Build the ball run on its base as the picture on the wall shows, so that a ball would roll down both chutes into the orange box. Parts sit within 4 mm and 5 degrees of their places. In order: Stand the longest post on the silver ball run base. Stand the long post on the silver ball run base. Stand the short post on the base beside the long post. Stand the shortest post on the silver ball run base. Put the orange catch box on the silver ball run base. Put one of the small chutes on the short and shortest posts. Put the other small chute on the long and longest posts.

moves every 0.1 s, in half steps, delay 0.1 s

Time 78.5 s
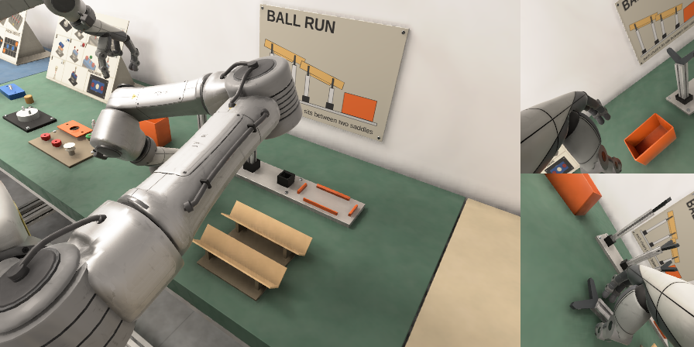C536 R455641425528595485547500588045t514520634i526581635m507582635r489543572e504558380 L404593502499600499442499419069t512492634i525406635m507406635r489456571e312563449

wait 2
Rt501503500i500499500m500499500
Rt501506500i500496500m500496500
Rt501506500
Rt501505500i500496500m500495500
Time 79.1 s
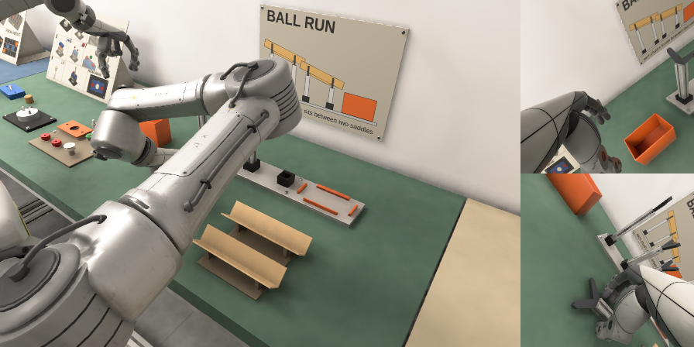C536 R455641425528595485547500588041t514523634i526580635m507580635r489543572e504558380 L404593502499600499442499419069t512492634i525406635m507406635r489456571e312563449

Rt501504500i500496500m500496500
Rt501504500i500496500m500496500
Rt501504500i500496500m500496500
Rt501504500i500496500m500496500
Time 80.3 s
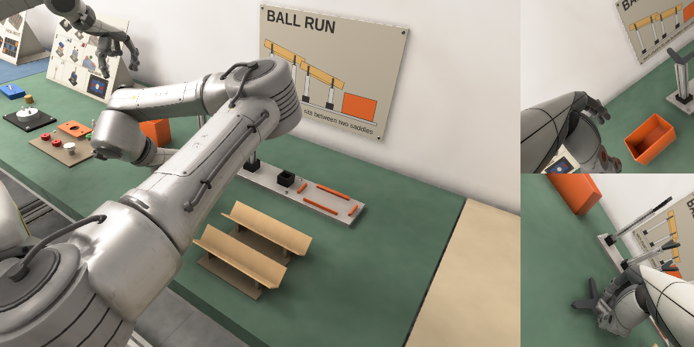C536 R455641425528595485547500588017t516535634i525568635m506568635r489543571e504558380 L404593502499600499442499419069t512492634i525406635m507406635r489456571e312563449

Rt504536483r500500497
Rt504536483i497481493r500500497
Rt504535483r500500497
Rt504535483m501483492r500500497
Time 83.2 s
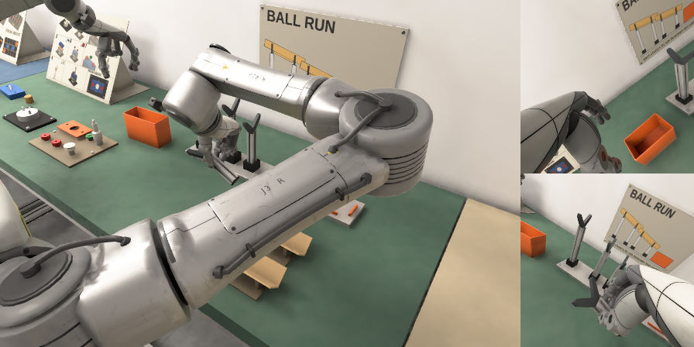C536 R479615424487598511551497586014t516537633i525567635m507567635r489547560e538555343 L404593502499600499442499419069t512492634i525406635m507406635r489456571e312563449

R510498497502502503500t501535483
R500498497t501535483
Rt501535483
Rt501534483
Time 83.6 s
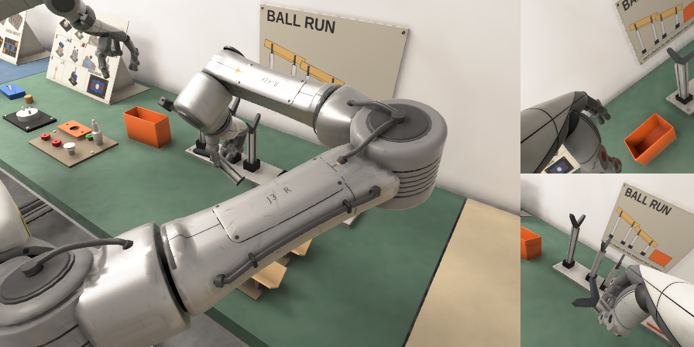C536 R481615424485598513551497586014t516537633i525567635m507567635r489547560e541557339 L404593502499600499442499419069t512492634i525406635m507406635r489456571e312563449

Rt501534483
Rt501534484
Rt501534484
R500498497t501534484
Rt500534484
Rt500534484
Rt500534484
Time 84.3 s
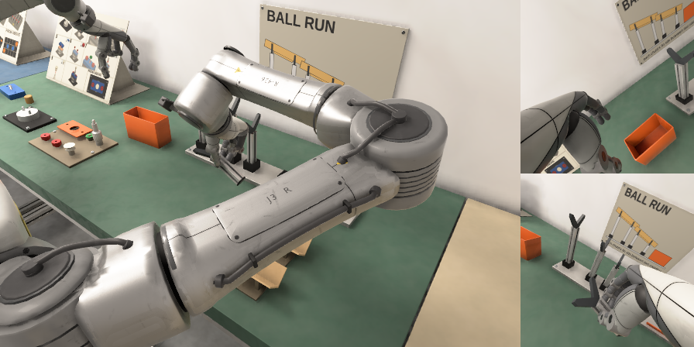C536 R481615424485598513551497586014t516537633i525567635m507567635r489547560e541557338 L404593502499600499442499419069t512492634i525406635m507406635r489456571e312563449

Rt500534484e496482498
Rt500534484e485446497
Rt500534484e475416497
Rt500534484e466406498
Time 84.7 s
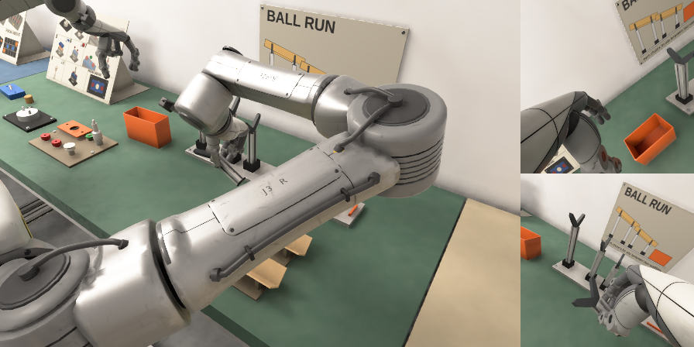C536 R481615424485598513551497586014t516537633i525567635m507567635r489547560e540552338 L404593502499600499442498419069t512492634i525406635m507406635r489456571e312564449

Rt500534484e460408500
Rt500534484e453412501
Rt500534484e447414503
Rt500534484e439418506
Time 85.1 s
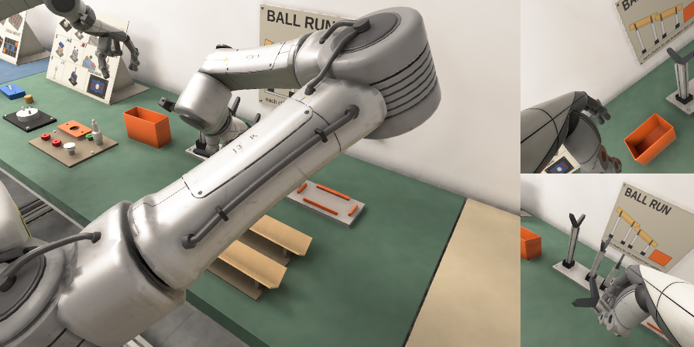C536 R481615424484598513551497586014t516537633i525567635m507567635r489547560e531533338 L404593502499600499442498419069t512492634i525406635m507406635r489456571e312564449

Rt500534484e434420510
Rt499534484e427422513
Rt499534484e421428515
Rt499534484e443454511
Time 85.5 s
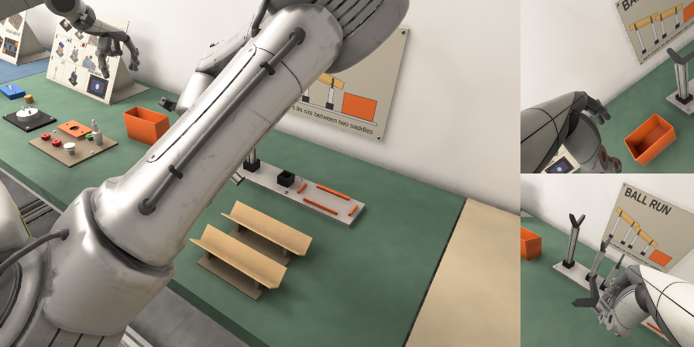C536 R481615424484598513551497586014t516537633i525567635m507567635r489547560e518516339 L404593502499600499442499419069t512492634i525406635m507406635r489456571e312563449

Rt499534484
Rt499534484
Rt499534484
Rt499534484
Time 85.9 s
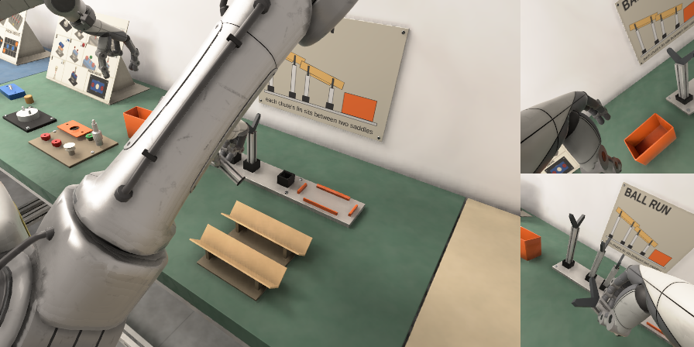C536 R481615424484598513551497586014t516537633i525567635m507567635r489547560e511510340 L404593502499600499442499419069t512492634i525406635m507406635r489456571e312564449

R503498498501500502500t499534484
R516494495505500506500t499534484
R531490494508500511500t499534484
R541488491512500516500t499534484e545518460
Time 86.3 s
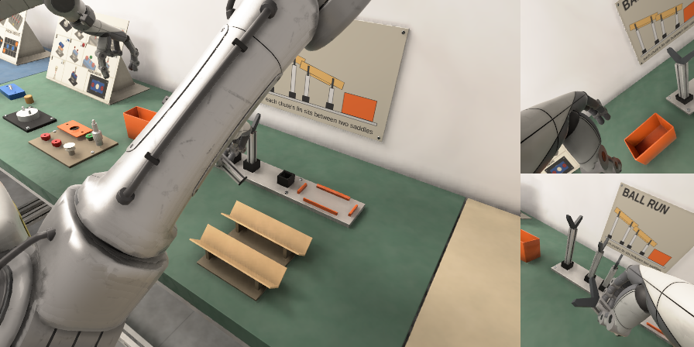C536 R483614424482597515552497586014t516537633i525567635m507567635r489547560e513510338 L404593502499600499442499419069t512492634i525406635m507406635r489456571e312564449

R545488493513502517500t498534484
R548488494515502519500t498534484
R550490497515502523500t498534484
R553492497517502525500t498534484
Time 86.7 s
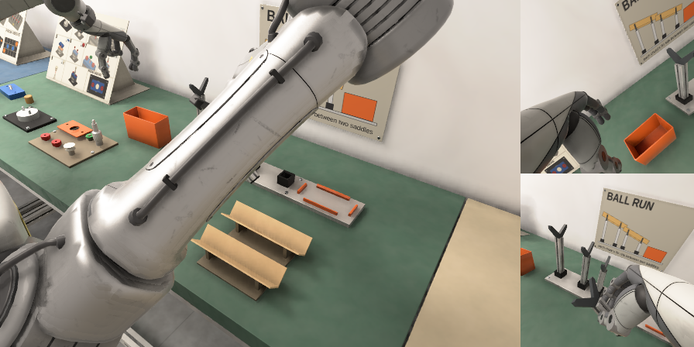C536 R492612424470592524553495585014t516537633i525567635m507567635r489547560e522514329 L404593502499600499442499419069t512492634i525406635m507406635r489456571e312563449

R553494497518502524500t498534484
R553496500519502525500t498534484
R552498503521502527500t498534484
R550498507519502528500t498534484
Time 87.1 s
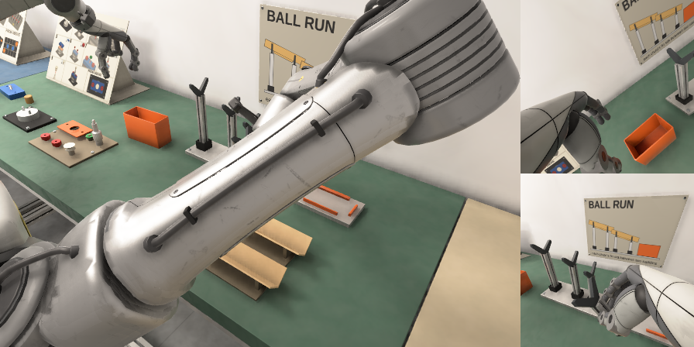C536 R502611425454582535555494583014t516537633i525567635m507567635r489547560e533523318 L404593502499600499442499419069t512492634i525406635m507406635r489456571e312563449

R547500512519502528500t498534484m498482491
R542500516521502527500t498533484
R538506516521502527500t498533484i498481492
R535508516521502527500t497534484
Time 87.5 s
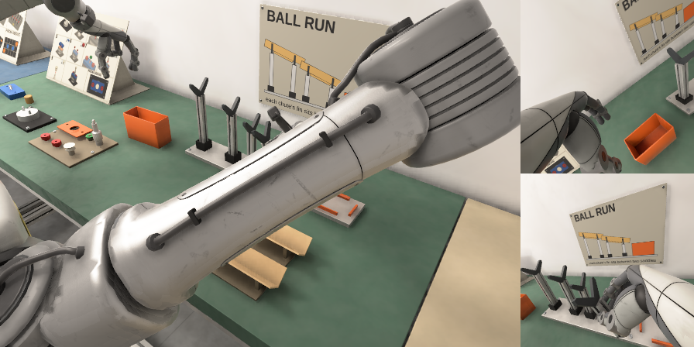C536 R511610428440566546557494582014t516537633i524567635m505567634r489547560e536527316 L404593502499600499442499419069t512492634i525406635m507406635r489456571e312563449

R533510517519502525500t497534484m500483492
R531514517517504525500t497534484i498482493
R526516518515502523500t497534484
R523516517516502521500t497534484
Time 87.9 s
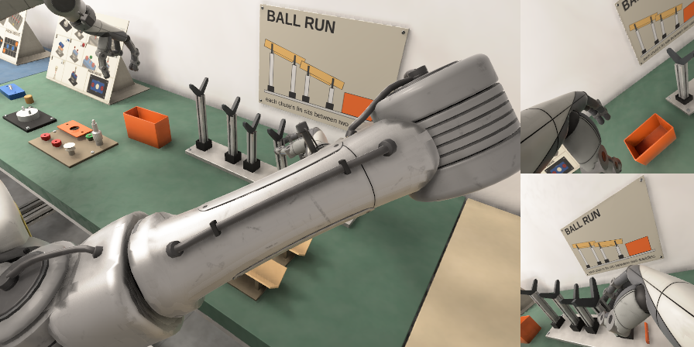C536 R517612433431548554559494581014t516537633i525567635m505566634r489547560e541537317 L404593502499600499442499419069t512492634i525406635m507406635r489456571e312563449

R521514517515502519500t497534484
R517514515512502516500t497534484
R513512513511502514500t496534484
R508506507t496534484
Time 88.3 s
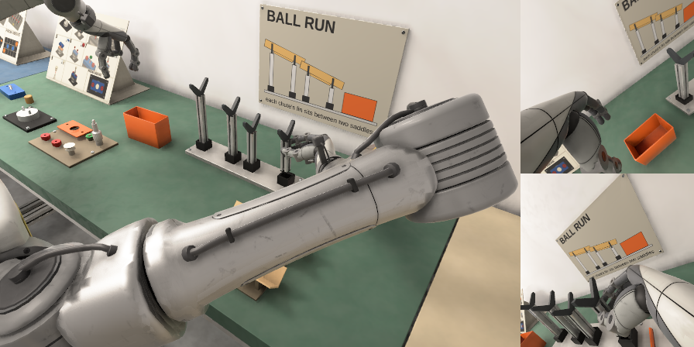C536 R521615437426533558560494580014t516537633i526567635m505566634r489547560e544547321 L404593502499600499442499419069t512492634i525406635m507406635r489456571e312563449

R504502499502502503500t496534484
Rt496534484
Rt496534484
R499498498t496534484
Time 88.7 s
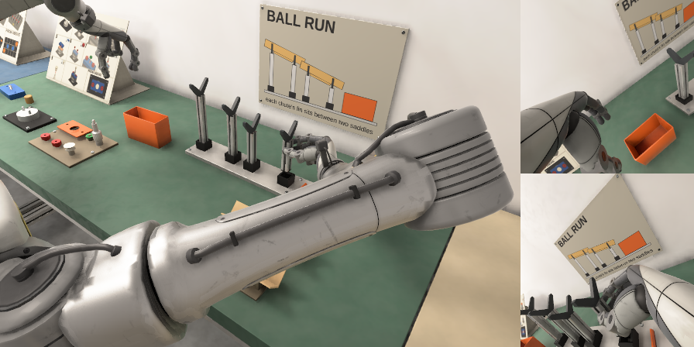C536 R522616437425530559561494579014t516537633i526567635m505566634r489547560e545550321 L404593502499600499442499419069t512492634i525406635m507406635r489456571e312563449

Rt496534484
R499498498t495534484
R499498498t495534484
Rt495534484
R499498498t495534484
Rt495534484
Rt495534484
R499498496t494534484
R501498494t494534484
R501498494t494534484
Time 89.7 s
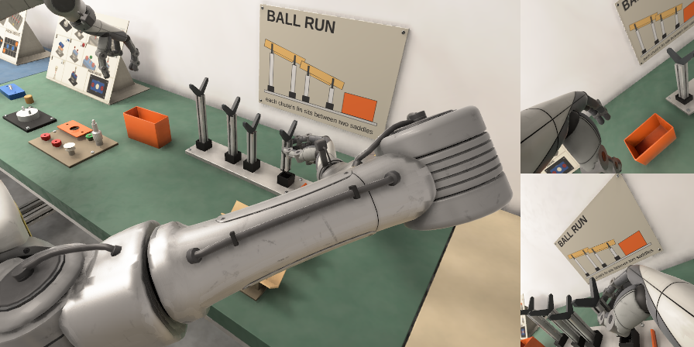C536 R522616438426530559561494579014t516537633i526567635m505566634r489547560e545550321 L404593502499600499442499419069t512492634i525406635m507406635r489456571e312563449

R501498494t494534484
R499502496t494534484
R500508497t494534484m501483492
R499512498t494534484
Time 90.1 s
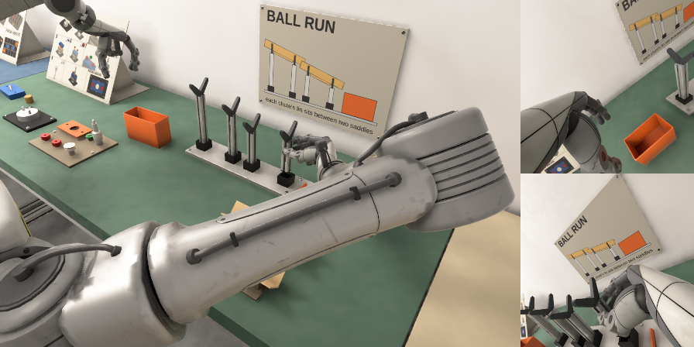C536 R522616437426530559561494579014t516537633i526567635m505566634r489547560e545550321 L404593502499600499442499419069t512492634i525406635m507406635r489456571e312563449

R499514498t493534484
R499516498t493534484m499483492
R500520497t493534484
R499516496t493534484
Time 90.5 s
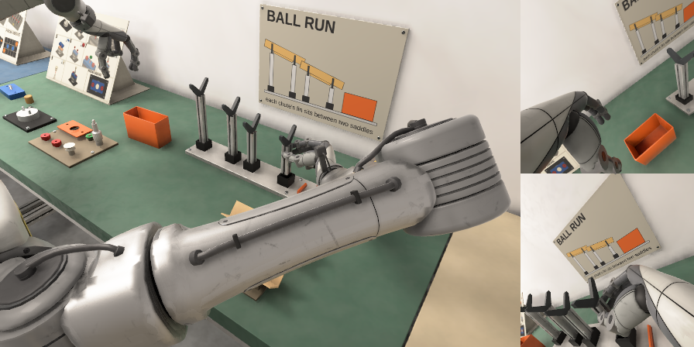C536 R522619437425530559561494579014t516537633i526567635m508567635r489547560e546553322 L404593502499600499442499419069t512492634i525406635m507406635r489456571e312563449

Rt493533484
Rt493534484
Rt494534484i497483493
Rt494534484
R502500499500500503500t494534484
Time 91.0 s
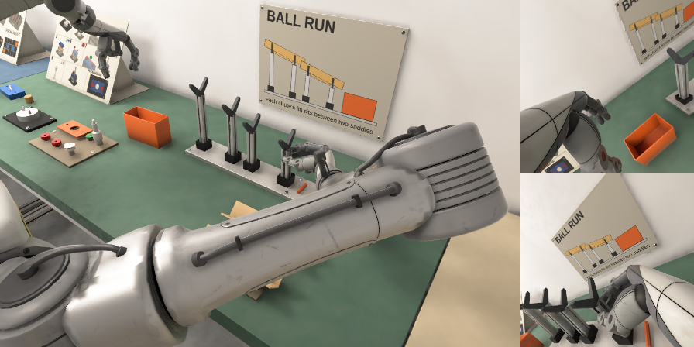C536 R522621437426530559561495579014t516537633i526566635m508567635r489547560e546554322 L404593502499600499442499419069t512492634i525406635m507406635r489456571e312563449

R504506502496500505500t494534484
R504508502495502506500t494534484
R503508500t494534484
R500508497t494534484
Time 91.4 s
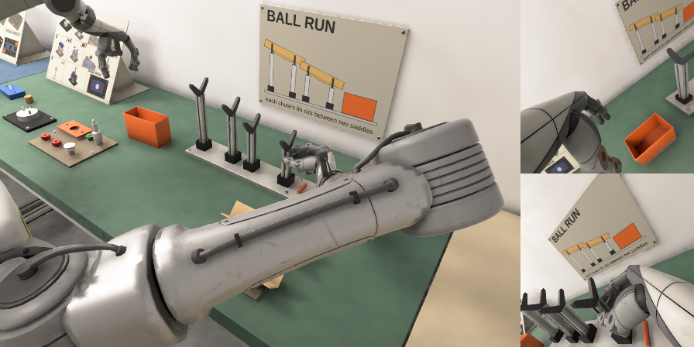C536 R522623438425530559561498579014t516537633i526566635m508567634r489547560e546554323 L404593502499600499442499419069t512492634i525406635m507406635r489456571e312563449

R499510498t494534484
R499510498t494534484
R499508498t494534484
R500508497t494534484
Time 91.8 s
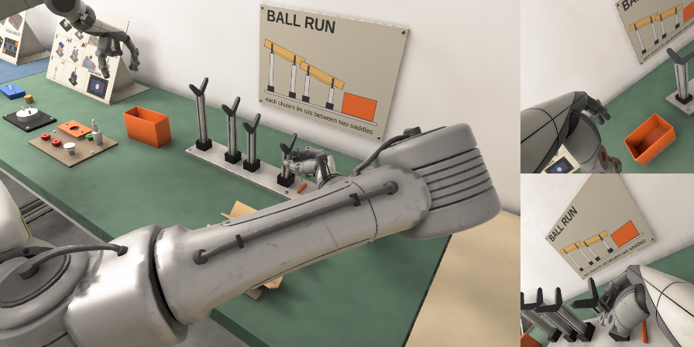C536 R522625438425529559562499579014t516537633i526566635m508567634r489547560e546556324 L404593502499600499442499419069t512492634i525406635m507406635r489456571e312563449

R500508497t494534484
R499506498t494534484
R500506500t494534484
Rt494534484
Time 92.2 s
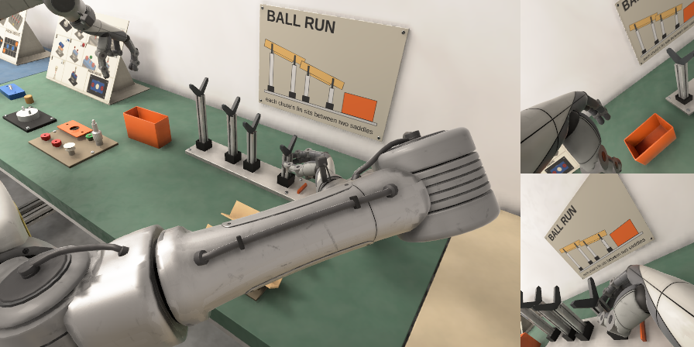C536 R522626438425529559562499579014t516537633i526566635m508567634r489547560e546557324 L404592502499600499442499419069t512492634i525406635m507406635r489456571e312563449

Rt494534484
Rt497532486i497484494m498484493
R500504497t496516495i499492498m499492497
R500500497t500500499i500501500m500499500
Rt500499500m500501500
hold
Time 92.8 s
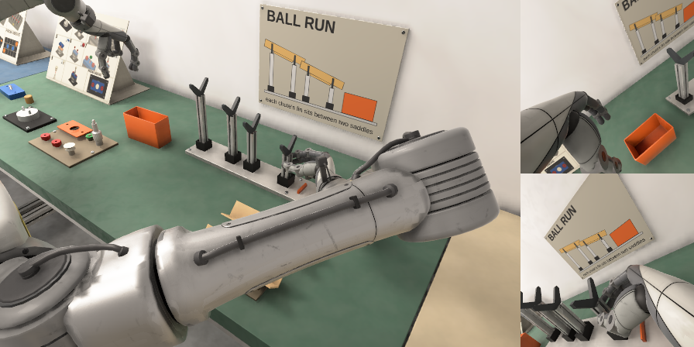C536 R522626438425529559562499579017t516534634i527567635m508567635r489547560e546557324 L404593502499600499442499419069t512492634i525406635m507406635r489456571e312563449

Rt500501500i500501500m500501500
Rt500500499i500502500m500501500
R512492489t499495500i500506500m500505500r500499501
R531482474t498490500i500509500m499509500r500498505
R545468463t498488500i499511500m499511500r500497507
